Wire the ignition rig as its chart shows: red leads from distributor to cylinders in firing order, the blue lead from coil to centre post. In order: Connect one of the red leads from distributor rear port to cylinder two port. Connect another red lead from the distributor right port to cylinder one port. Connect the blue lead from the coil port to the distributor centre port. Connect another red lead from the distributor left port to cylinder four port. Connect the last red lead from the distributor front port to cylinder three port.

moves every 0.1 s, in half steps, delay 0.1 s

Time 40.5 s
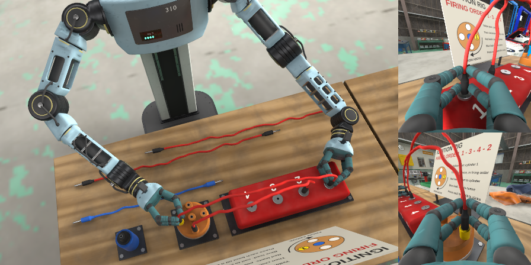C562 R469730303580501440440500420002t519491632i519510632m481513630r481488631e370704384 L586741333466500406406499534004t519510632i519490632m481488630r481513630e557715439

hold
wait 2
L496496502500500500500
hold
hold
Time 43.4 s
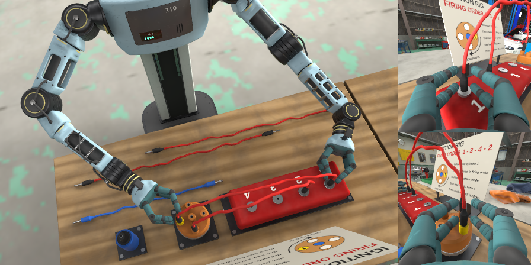C562 R464728306581507442442496419020t519482631i519518631m481518631r481482631e364700385 L586739336465503407407501536020t519518631i519482631m481482631r481518631e559717446

R451488532500494539500t500499500i500501500r500499500 L458478564524524482500t500501500i500499500r500501500
R453492528500496539500 L442482556527528481500
R455494525500496539500m500501500 L429482551530532480500i500498500m500499500
R455496522498496538500t500499500i500501500r500499500 L417486542532534481500t500501500r500501500
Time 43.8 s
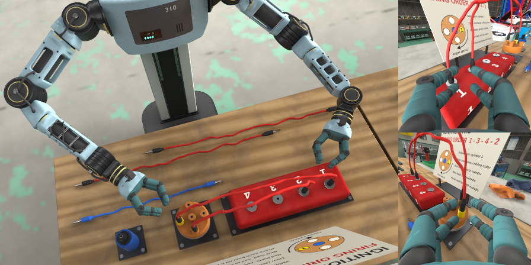C562 R456727311580525445447484417021t519481631i519519631m481518631r481481631e355694389 L580736347455520413412505547021t519519631i519482631m481482631r481519631e566715460

R456498520500496539500t500498500i500502500m500502500r500498500 L410488535532534481500t500502500i500498500m500498500r500502500e530454515
R456500516500496539500 L404492530532534484500
R455502513503496539500t500498500i500502500m500502500r500498500 L398492524532534484500i500498500m500498500r500502500
R453506509503494539500 L389492519535534483500t500501500i500499500
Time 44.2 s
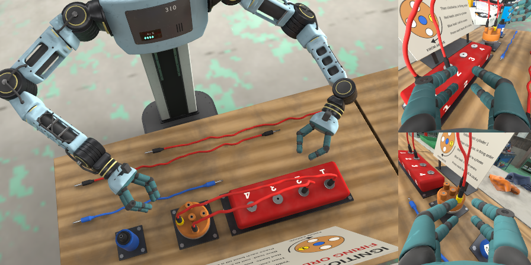C562 R448727314573543446454472416024t519480631i519520631m481520631r481480631e350688392 L565735354444541428423504563025t519520631i519480631m481480631r481520631e571708465

R451506508506492538500t500499500i500502500m500502500r500499500 L380490516535532483500t500501500i500498500m500498500r500502500
R446510505506492538500t500499500i500501500r500499500 L371492510533528482500t500501500i500499500r500501500
R445510503508490537500t500498500i500502500m500502500r500498500e496476500 L364494504530524480500t500502500i500498500m500498500r500502500
R443514502511488537500t500499500i500501500 L358500493526518476500r500501500
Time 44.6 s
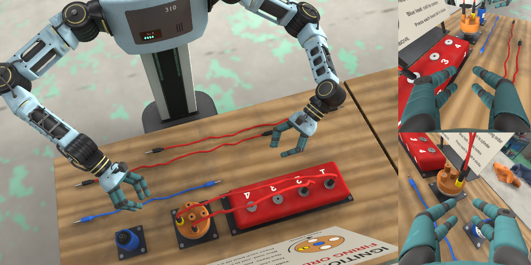C562 R438729315562561451466464413028t519478631i519522631m481522631r481478631e348683393 L542734357437561452437496577028t519522631i519478631m481478632r481522631e572704458

R442516501513486533500r500499500 L358504485522516471500
R441518502516484532500 L365506477518514464500
R439518501516484532500 L374506473516514461500
R437518500517482531500 L391506473514516457500
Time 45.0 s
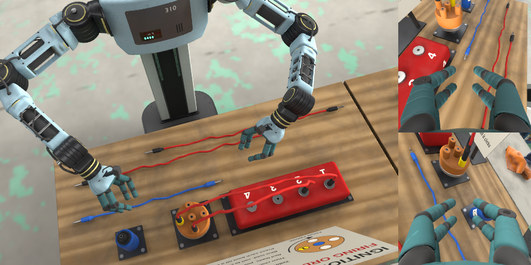C562 R428732315552576461481466408029t519477631i519523631m481523632r481477631e348681393 L519736354445577467444495583030t519523631i519477631m481477632r481523631e566705443

R435522497518482529500 L405508472512518456500
R432526493518480529500 L421512472512518456500
R431528492518480529500 L429514470512520456500
R428530493520480530500 L437518470512520456500e421464410
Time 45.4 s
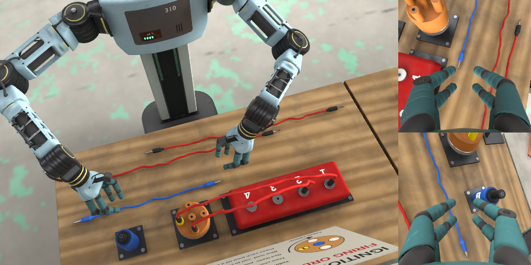C562 R418736315543586473494472404029t519477631i519523631m481523632r481477631e349680392 L505738350462589477451501587030t519523631i519477631m481477632r481523631e558703430

R426532492520482530500 L442520468514520457500
R427538490519484532500 L451524469514520460500
R428542488516484532500 L459530471516518465500
R431546487513484533500e540502468 L467534474514516471500
